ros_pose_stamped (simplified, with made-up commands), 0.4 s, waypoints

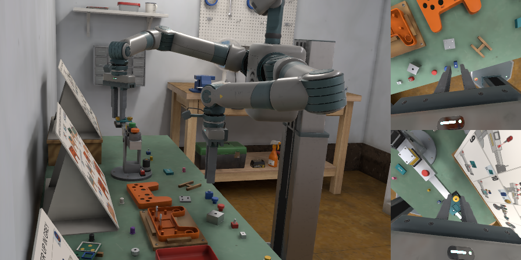R 656 -3 169, 0 0 -100, 83 -56 0, 27. L 327 434 72, 0 0 -100, 5 -100 0, 29. Base. Camera 491 1651 503, -9 -97 -22, -100 8 6
right_pose: {position: {x: 0.6557, y: -0.0029, z: 0.1694}, orientation: {x: -0.883, y: -0.470, z: 0.002, w: 0.001}}
right_gripper: {position: 0.0272}
left_pose: {position: {x: 0.3267, y: 0.4338, z: 0.0717}, orientation: {x: -1.000, y: -0.025, z: -0.001, w: 0.001}}
left_gripper: {position: 0.0288}
base: {forward: 0.0000, left: 0.0000, turn_left: 0.000}

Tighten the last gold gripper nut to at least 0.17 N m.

right_pose: {position: {x: 0.6554, y: -0.0031, z: 0.1690}, orientation: {x: -0.529, y: -0.849, z: -0.001, w: 0.000}}
left_pose: {position: {x: 0.3268, y: 0.4338, z: 0.0718}, orientation: {x: -1.000, y: -0.025, z: -0.001, w: 0.000}}
base: {forward: 0.0000, left: -0.0001, turn_left: 0.000}
